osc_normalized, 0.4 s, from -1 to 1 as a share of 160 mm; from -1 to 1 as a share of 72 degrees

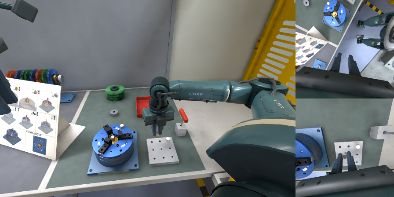R 380 -314 87, 1 0 -100, -36 -93 0, 15. L 398 31 380, 0 0 -100, -96 27 0, 22. Base. Head -37 34. Camera 99 -54 516, 66 -50 -57, -60 -80 0

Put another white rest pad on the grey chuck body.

[0.071, 0.618, 0.229, 0.000, 0.007, 0.006, 1.00, 0.000, 0.000, 0.000, 0.000, 0.000, 0.000, 0.60, 0.000, 0.000, 0.000, 0.000, 0.000]
